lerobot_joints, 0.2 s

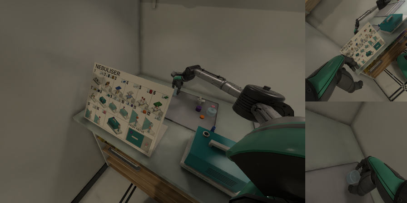R joints 71 62 -65 56 74 -48 10, 620 -551 868, 0 1 -100, 96 -27 0, 35, tips 15 12 124, 15 81 125, 6 44 75, -10 40 66, -21 39 60. L joints 86 43 -36 88 99 -104 -25, 494 194 1178, -2 1 -100, -31 95 1, 38, tips 15 -20 124, 24 -73 125, 6 -73 125, -10 -40 66, -22 -39 59. Torso joints 245. Base. Head -31 33. Camera 132 -45 1308, 65 -43 -63, -50 -86 6
{"right_j1.pos": 70.7, "right_j2.pos": 61.9, "right_j3.pos": -65.3, "right_j4.pos": 56.0, "right_j5.pos": 73.9, "right_j6.pos": -47.5, "right_j7.pos": 9.9, "right_grip.pos": 37, "right_thumb_x.pos": 15.0, "right_thumb_y.pos": 12.0, "right_thumb_z.pos": 124.4, "right_index_x.pos": 15.0, "right_index_y.pos": 81.2, "right_index_z.pos": 125.1, "right_middle_x.pos": 6.4, "right_middle_y.pos": 43.6, "right_middle_z.pos": 74.6, "right_ring_x.pos": -9.6, "right_ring_y.pos": 40.1, "right_ring_z.pos": 65.7, "right_little_x.pos": -21.4, "right_little_y.pos": 38.7, "right_little_z.pos": 59.6, "left_j1.pos": 86.4, "left_j2.pos": 43.3, "left_j3.pos": -36.0, "left_j4.pos": 88.1, "left_j5.pos": 98.7, "left_j6.pos": -104.2, "left_j7.pos": -24.7, "left_grip.pos": 39, "left_thumb_x.pos": 15.0, "left_thumb_y.pos": -20.2, "left_thumb_z.pos": 124.4, "left_index_x.pos": 24.0, "left_index_y.pos": -72.8, "left_index_z.pos": 125.3, "left_middle_x.pos": 6.1, "left_middle_y.pos": -73.2, "left_middle_z.pos": 125.3, "left_ring_x.pos": -9.7, "left_ring_y.pos": -40.1, "left_ring_z.pos": 65.8, "left_little_x.pos": -21.5, "left_little_y.pos": -38.6, "left_little_z.pos": 59.5, "t1.pos": 244.9, "forward.pos": 0.0, "left.pos": 0.0, "turn_left.pos": 0.0, "pan.pos": -30.5, "tilt.pos": 33.2}

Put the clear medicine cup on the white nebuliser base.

{"right_j1.pos": 70.6, "right_j2.pos": 61.8, "right_j3.pos": -65.3, "right_j4.pos": 56.0, "right_j5.pos": 73.8, "right_j6.pos": -47.3, "right_j7.pos": 10.1, "right_grip.pos": 37, "right_thumb_x.pos": 15.0, "right_thumb_y.pos": 11.7, "right_thumb_z.pos": 124.4, "right_index_x.pos": 14.9, "right_index_y.pos": 80.9, "right_index_z.pos": 125.2, "right_middle_x.pos": 6.2, "right_middle_y.pos": 44.1, "right_middle_z.pos": 74.3, "right_ring_x.pos": -9.7, "right_ring_y.pos": 40.2, "right_ring_z.pos": 65.0, "right_little_x.pos": -21.1, "right_little_y.pos": 38.5, "right_little_z.pos": 59.2, "left_j1.pos": 86.4, "left_j2.pos": 43.3, "left_j3.pos": -36.0, "left_j4.pos": 88.1, "left_j5.pos": 98.7, "left_j6.pos": -104.2, "left_j7.pos": -24.7, "left_grip.pos": 40, "left_thumb_x.pos": 15.6, "left_thumb_y.pos": -19.8, "left_thumb_z.pos": 124.4, "left_index_x.pos": 24.0, "left_index_y.pos": -72.7, "left_index_z.pos": 125.3, "left_middle_x.pos": 6.2, "left_middle_y.pos": -73.1, "left_middle_z.pos": 125.4, "left_ring_x.pos": -9.7, "left_ring_y.pos": -40.2, "left_ring_z.pos": 65.9, "left_little_x.pos": -21.2, "left_little_y.pos": -38.6, "left_little_z.pos": 58.7, "t1.pos": 244.9, "forward.pos": 0.0, "left.pos": 0.0, "turn_left.pos": 0.0, "pan.pos": -30.5, "tilt.pos": 33.2}
